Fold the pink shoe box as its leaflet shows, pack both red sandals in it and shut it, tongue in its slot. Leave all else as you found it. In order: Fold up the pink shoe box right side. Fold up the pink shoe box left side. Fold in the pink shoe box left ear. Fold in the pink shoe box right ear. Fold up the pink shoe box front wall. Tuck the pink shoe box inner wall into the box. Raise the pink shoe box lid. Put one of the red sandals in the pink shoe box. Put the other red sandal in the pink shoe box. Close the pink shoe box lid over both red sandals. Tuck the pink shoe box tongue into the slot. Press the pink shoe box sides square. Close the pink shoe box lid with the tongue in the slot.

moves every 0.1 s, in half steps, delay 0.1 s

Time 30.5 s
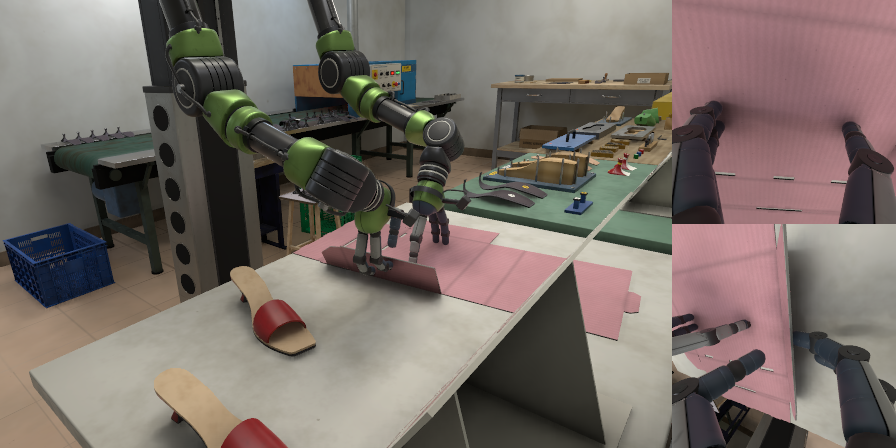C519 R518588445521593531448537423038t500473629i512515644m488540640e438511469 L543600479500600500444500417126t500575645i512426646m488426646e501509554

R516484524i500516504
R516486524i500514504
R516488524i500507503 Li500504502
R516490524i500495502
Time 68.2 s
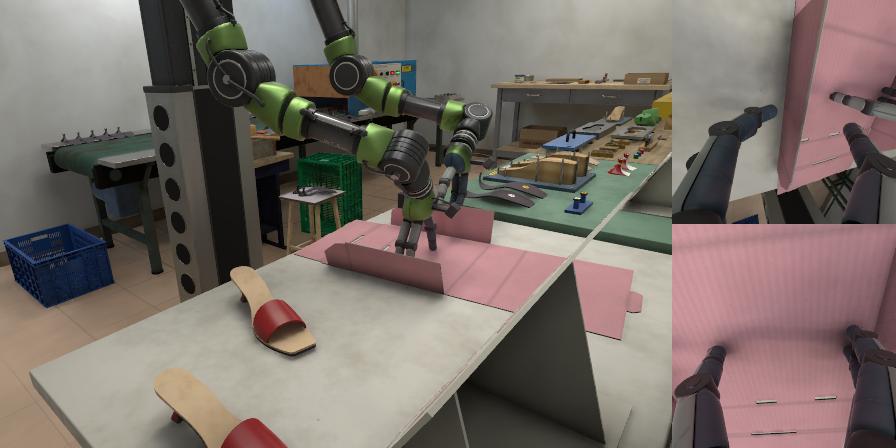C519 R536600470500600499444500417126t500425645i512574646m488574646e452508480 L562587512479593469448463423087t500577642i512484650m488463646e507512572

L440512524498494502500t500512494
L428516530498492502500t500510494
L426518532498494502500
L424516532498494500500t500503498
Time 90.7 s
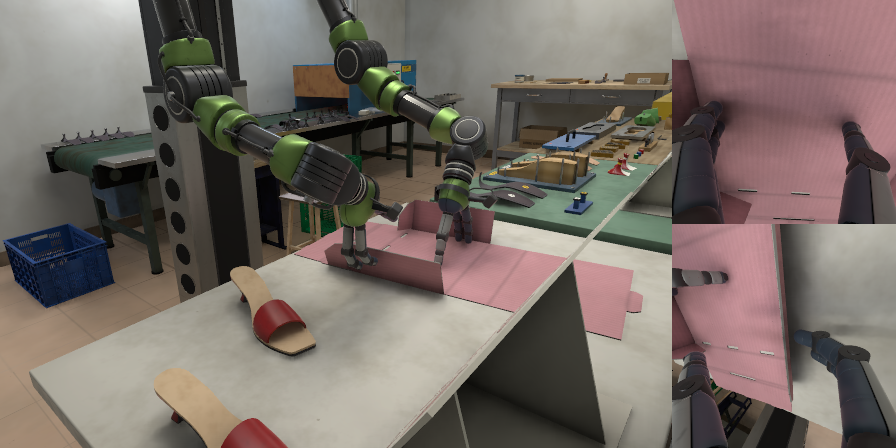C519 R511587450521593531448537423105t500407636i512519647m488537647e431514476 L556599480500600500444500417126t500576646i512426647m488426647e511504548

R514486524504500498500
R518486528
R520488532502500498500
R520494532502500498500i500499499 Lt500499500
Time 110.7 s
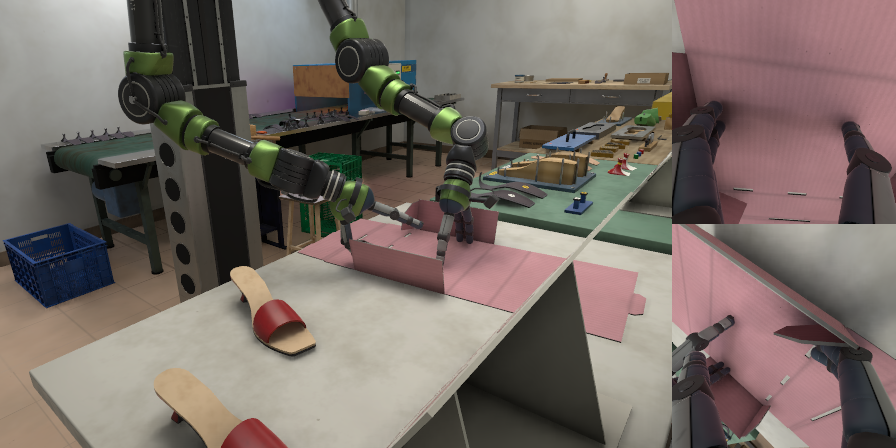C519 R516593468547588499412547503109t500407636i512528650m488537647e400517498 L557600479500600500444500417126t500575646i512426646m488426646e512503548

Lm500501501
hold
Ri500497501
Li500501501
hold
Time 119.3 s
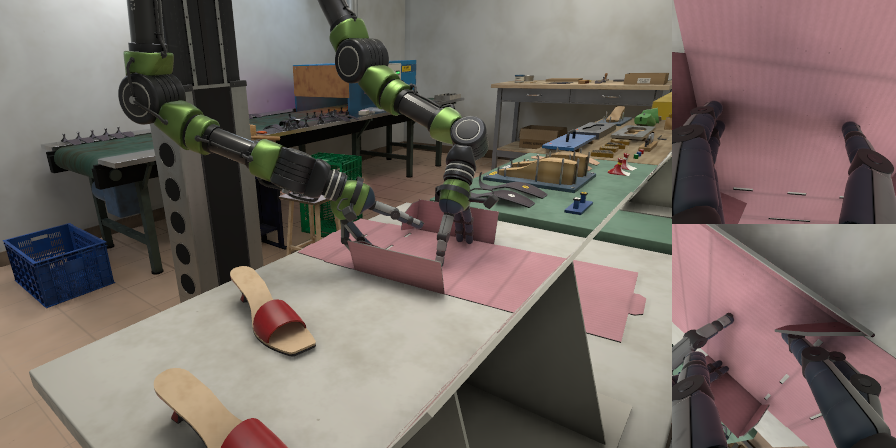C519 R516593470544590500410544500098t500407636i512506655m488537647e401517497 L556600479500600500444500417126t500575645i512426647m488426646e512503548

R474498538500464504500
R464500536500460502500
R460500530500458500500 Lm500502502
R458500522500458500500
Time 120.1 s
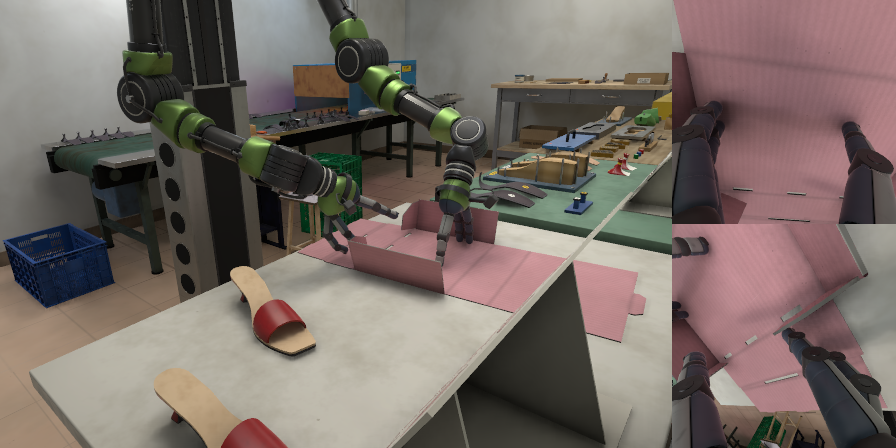C519 R506593479537591516417541462098t500407636i512506655m488537647e399516500 L556600479500600500444500417126t500575645i512426647m488426647e512503548

hold
hold
hold
hold
R498484516498486506500 Lt500499501
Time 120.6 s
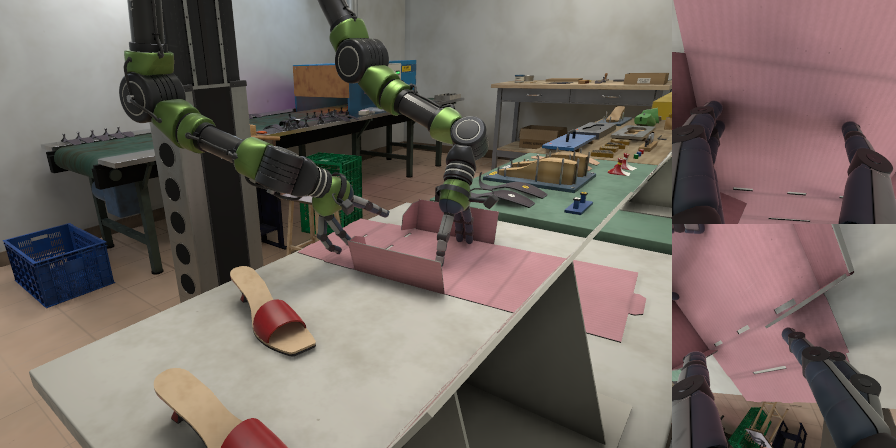C519 R503593480536591519420541455098t500407636i512506655m488537647e399516501 L556600479500600500444500417126t500575645i512426647m488426647e512503548

R496468530494472512500
R492456540490464518500
R488456540486464520500
R490470528490476516500
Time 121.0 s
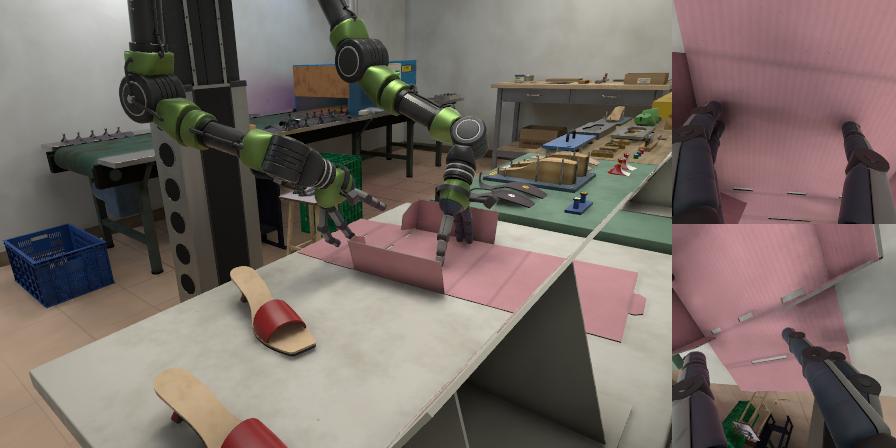C519 R502588484526594520426533442098t500407636i512506655m488537647e400516499 L556600479500600500444500417126t500575646i512426647m488426647e512503548

R494484514
Lt500498501
R498498502500498500500
hold
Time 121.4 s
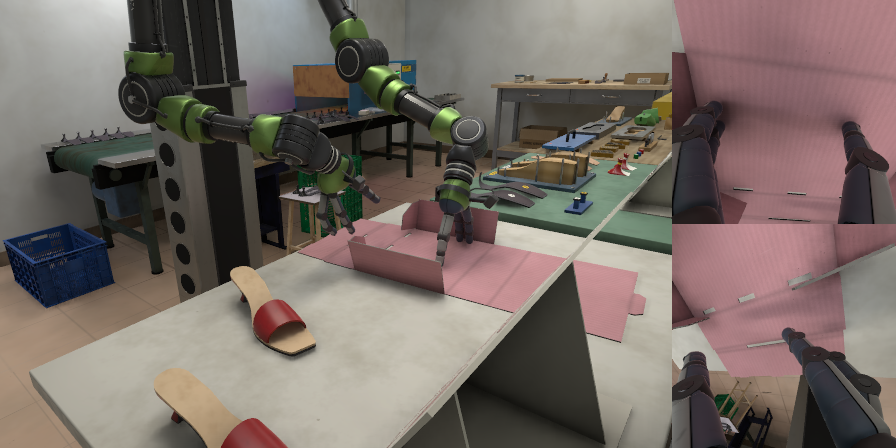C519 R501585487519596519429527435098t500407636i512506655m488537647e400516499 L556600479500600500444500417126t500575646i512426647m488426647e512503548

Lt500498500
hold
R500500500t500501500i500504501m500502500
Rt500505503i500521503m500511502
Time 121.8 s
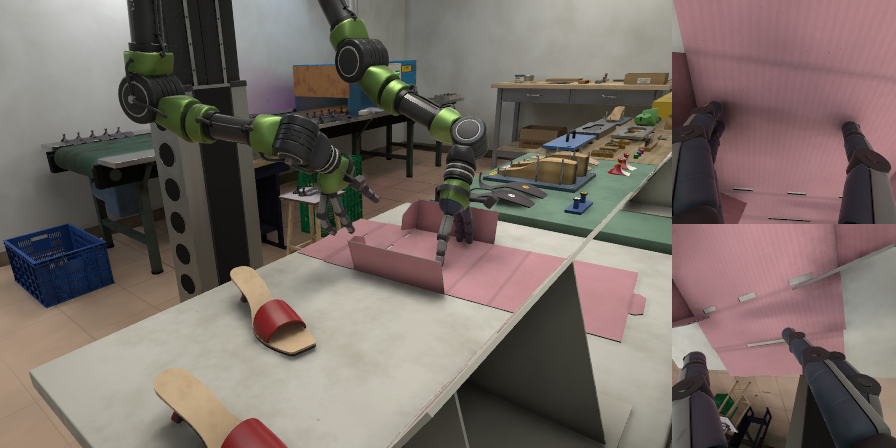C519 R501585487520596519429527435098t500407636i512506655m488537647e400516499 L556600479500600500444500417126t500575646i512426647m488426647e512503548

Rt500511507i500545500m500520502
Rt500515509i500558493m500530501
Rt500514507i500543492m500527498
Ri500527492
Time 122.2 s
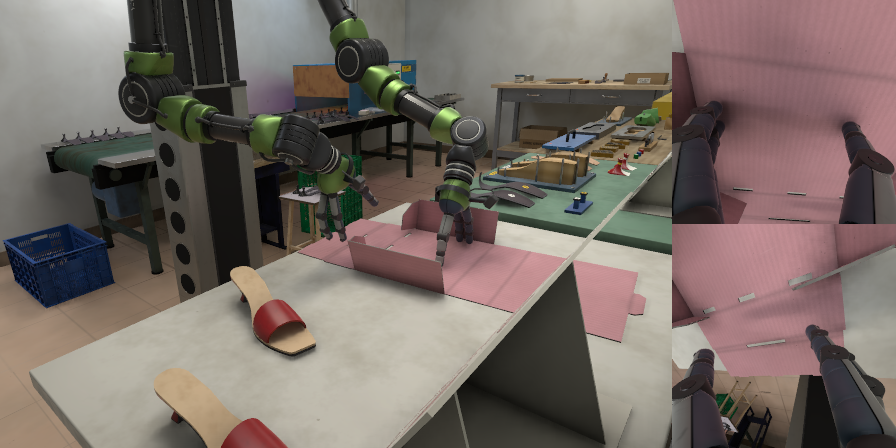C519 R501585487520596519429527435121t500419643i512552655m488562649e400516498 L556600479500600500444500417126t500575645i512426647m488426647e512503548

Ri500515494
Ri500509496
hold
R496494506496494504500
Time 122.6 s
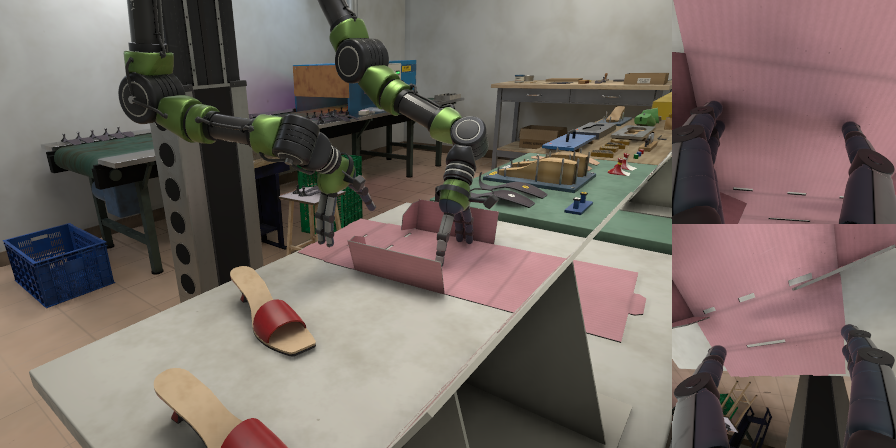C519 R501585487520596519429527435126t500425645i512571648m488574647e400516498 L556600479500600500444500417126t500575645i512426647m488426647e512503548

R490488516490484510500 L496510504
R486484524482474516500
R482486528478468518500
R482494526476466518500
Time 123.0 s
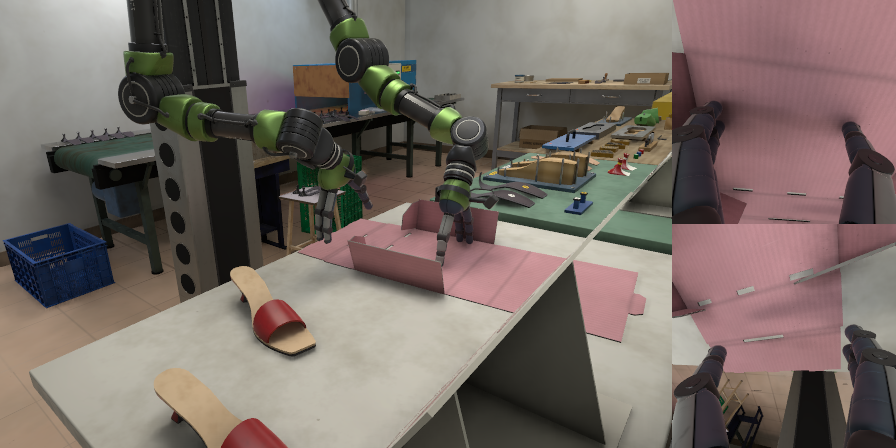C519 R499583489512598514435518427126t500425645i512574647m488574647e401517497 L556600479500600500444500417126t500575645i512426646m488426647e512503547

R482502526474466516500
R484510528474464514500 Lt500498501
R484510530476464512500 Lm500503501
R486510530476462508500 Lt500498502
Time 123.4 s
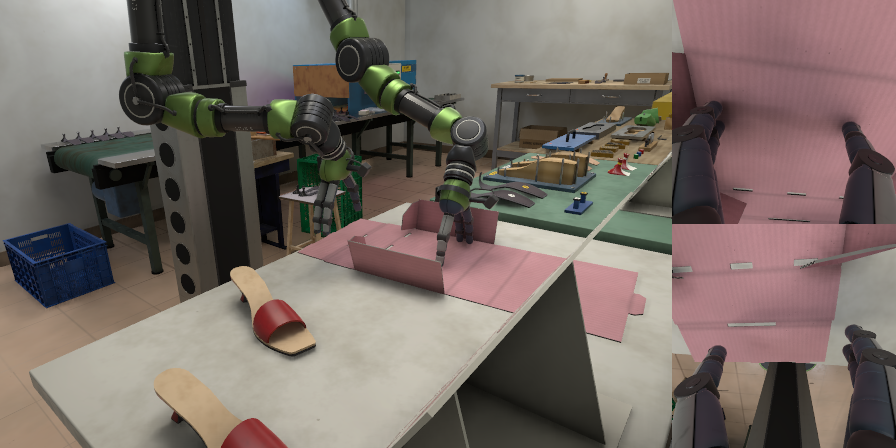C519 R496584493503600502448503415126t500425645i512574647m488574647e402517495 L556600479500600500444500417126t500575645i512426646m488426647e512503547

R488510530478462506500
R490510532478460506500
R490510534480460506500 Lt500498501
R492508536480460504500
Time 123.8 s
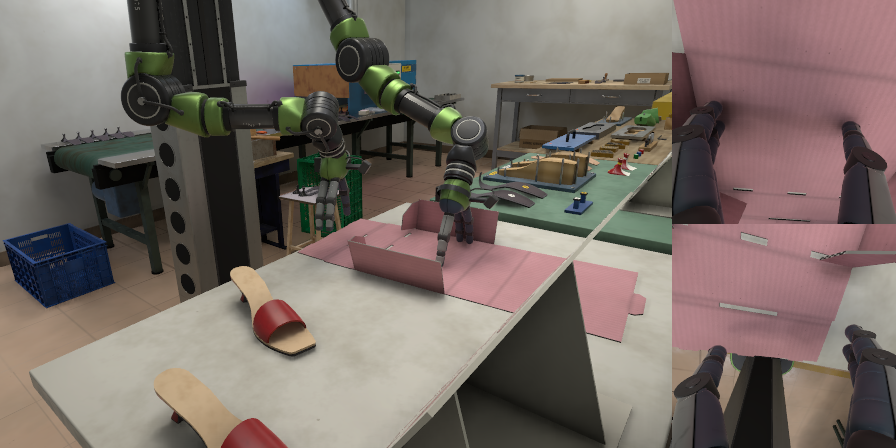C519 R494586498500599488469488406126t500425645i512574647m488574647e403517494 L557600479500600500444500417126t500575646i512426646m488426647e512503547

R492508538480460502500
R494506538480460502500 Lt500498500
R494506538480460502500
R496506536482460500500
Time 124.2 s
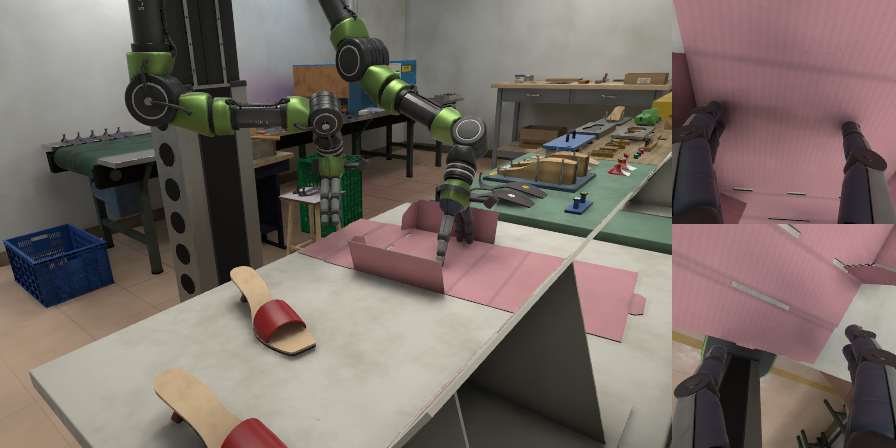C519 R492587504503597474495474404126t500425645i512574647m488574647e405517492 L557600479500600500444500417126t500575646i512426646m488426646e513503547

R496504538482458500500
R496504540482458500500
R496500546482458500500 Li500503502
R496502548480460498500
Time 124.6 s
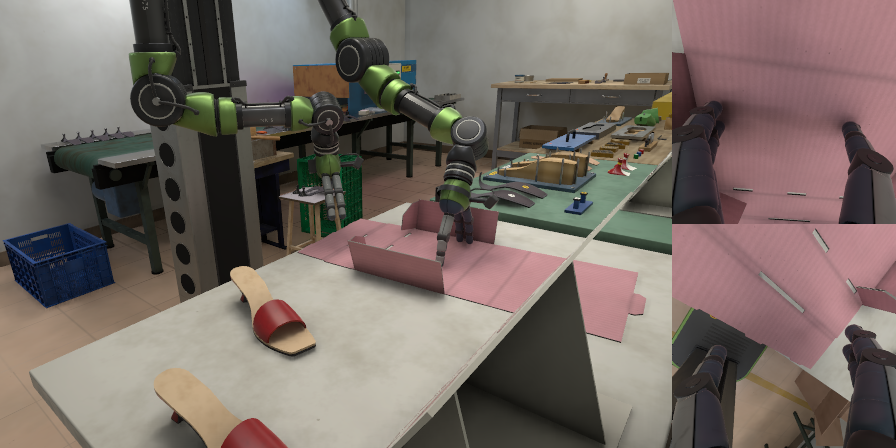C519 R492588510509594466516465408126t500425645i512574647m488574647e407517492 L557600479500600500444500417126t500575645i512426646m488426646e512503547

R496502550480460498500
R496506552480460496500
R496506556480460494500 Li500503501
R494510560478462492500
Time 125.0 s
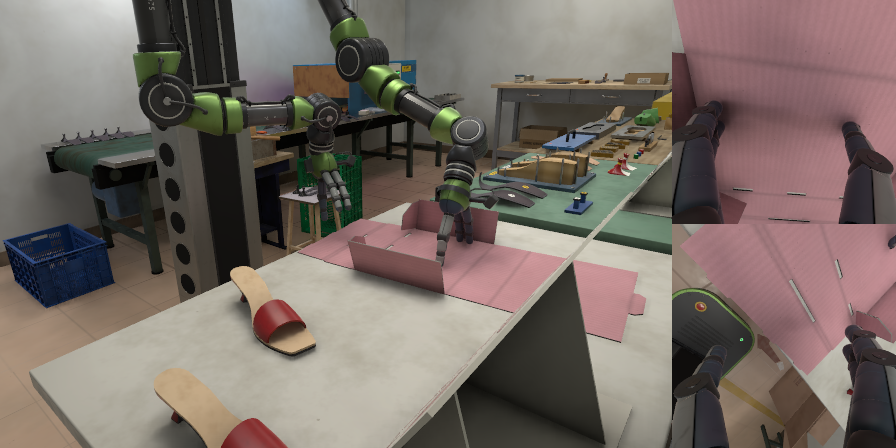C519 R492588519521588458538452421126t500425645i512574647m488574647e410517492 L556600479500600500444500417126t500575645i512426647m488426646e512503547

R492520566478462490500
R488530570480462488500
R484540574482460486500
R480552574484460484500
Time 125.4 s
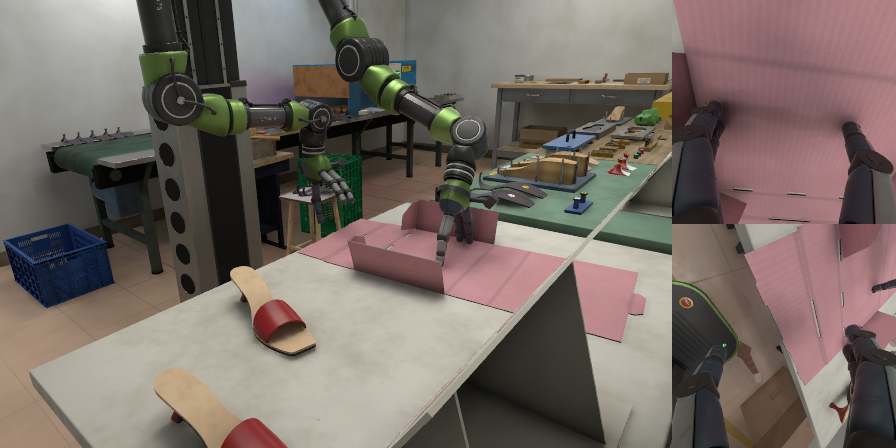C519 R491591528535581453550442436126t500425645i512574647m488574647e413517493 L557600479500600500444500417126t500575645i512426647m488426646e512503547

R478566574486462484500
R480580566490466486500 Li500503500
R486592550494474490500
R492598532498482494500
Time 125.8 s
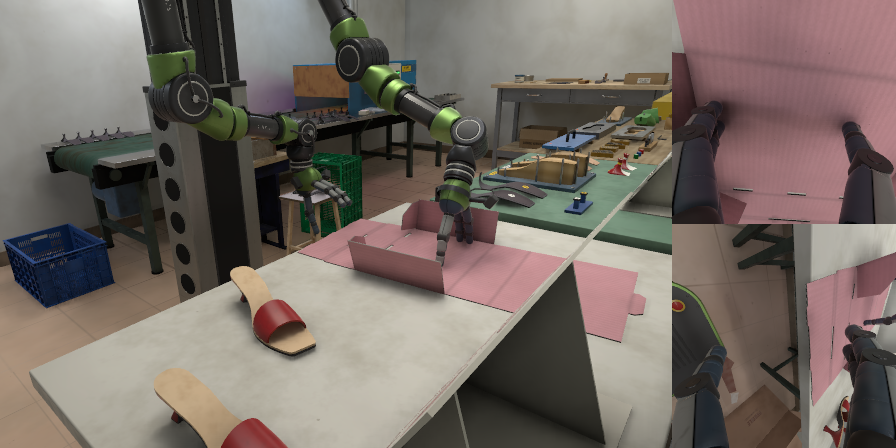C519 R488601541552573455556431454126t500425645i512574647m488574647e416517497 L557600479500600500444500417126t500575645i512426647m488426646e512503547

R496598516 Li500503501
R496578508
R498546502502500500500
Lm500504502
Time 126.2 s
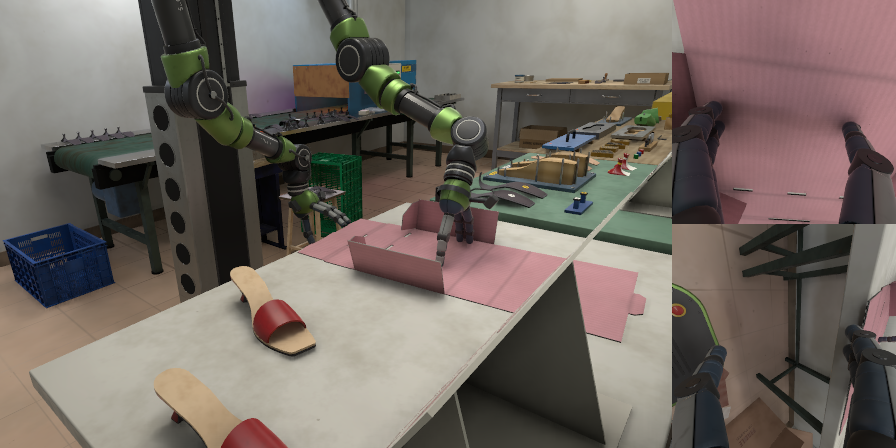C519 R487618545558570458557429460126t500425645i512574647m488574647e422516506 L557600479500600500444500417126t500575645i512426646m488426646e513503547

Li500503502
hold
Lt500497502
R500500500
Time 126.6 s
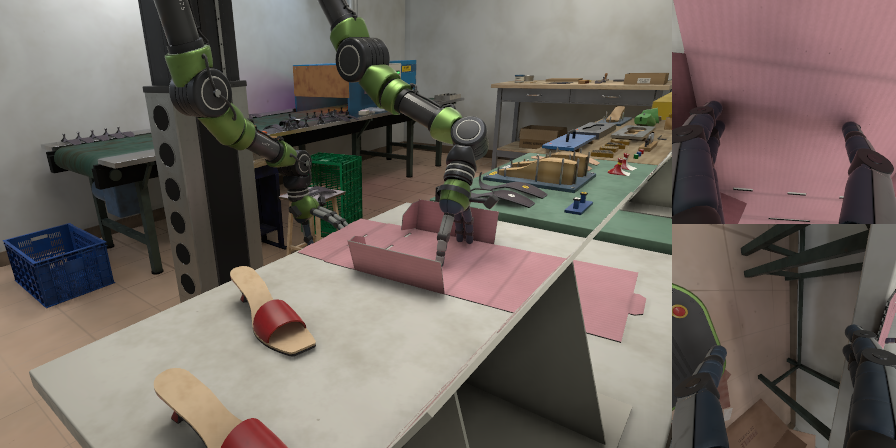C519 R487620545558570459557429459126t500425645i512574647m488574647e423516507 L557600479500600500444500417126t500575645i512426647m488426647e513502547

R510500496
R520502490 Lt500497501m500503501
R524500486
R520496486
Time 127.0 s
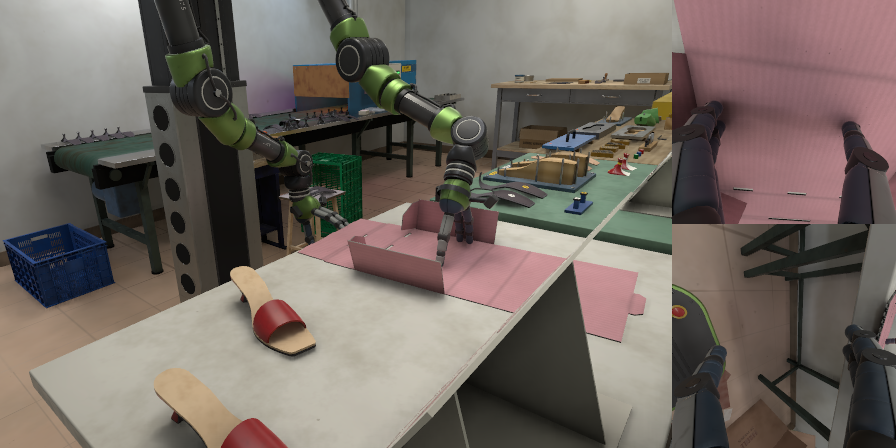C519 R489620545558571459557429459126t500425645i512574647m488574647e424516507 L557600479500600500444500417126t500575646i512426647m488426647e513502547

R510488490
R502480496
R498474498
R498470500
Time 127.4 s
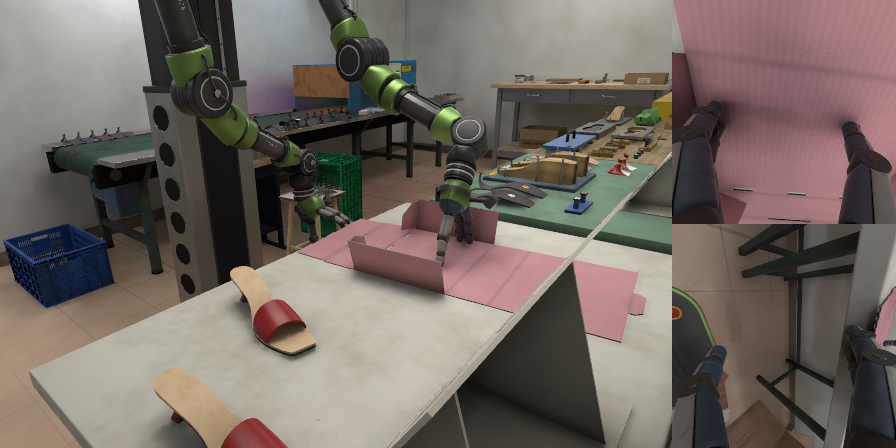C519 R491619543557571459557429459126t500425645i512574647m488574647e424516506 L557600479500600500444500417126t500575646i512426647m488426647e513503547

R502468496
R506466494 Lt500497501
R512462490
R514460488
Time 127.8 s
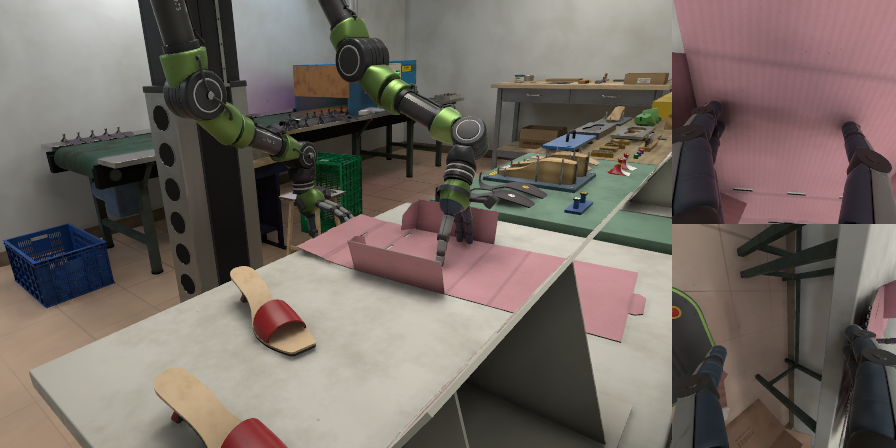C519 R492613542558571459557429459126t500425645i512574647m488573647e421517503 L557600479500600500444500417126t500575646i512426647m488426647e513503547

R516456484
R518454484i500501499
R520452480 Li500503501
R522450476m500502499 Lm500503501
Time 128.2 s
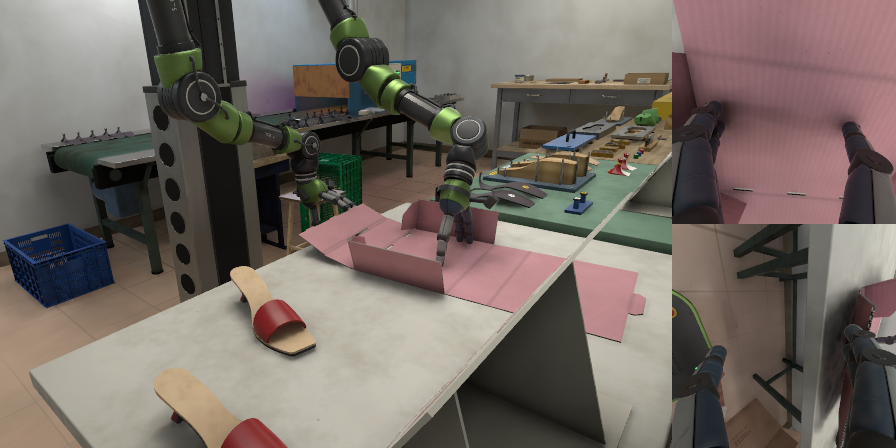C519 R494606540558571459558429459126t500425645i512573647m488573647e419517499 L557600479500600500444500417126t500575645i512426647m488426647e513503547

R522452470500500500500i500502499
R516456468502500502500i500503499
R510472476m500503499
R504484488
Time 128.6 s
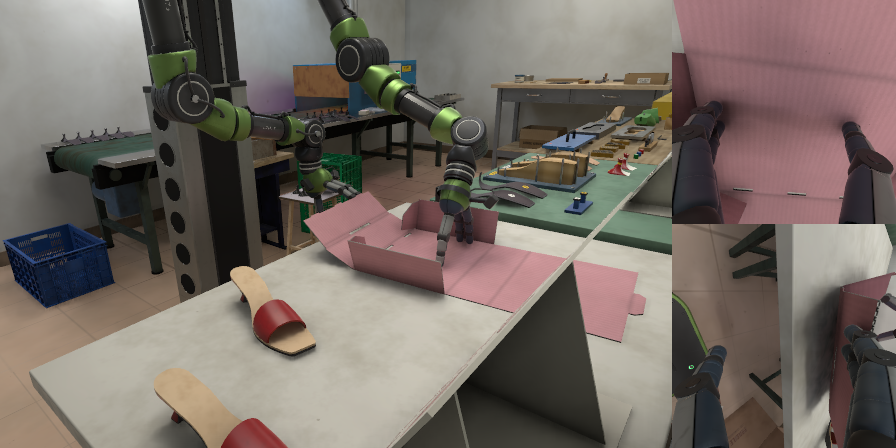C519 R498597535557572460558430458126t500425645i512573647m488573647e415517496 L557600479500600500444500417126t500575645i512426647m488426647e513502547

Ri500503499m500503498
hold
Ri500503499
Rm500503499
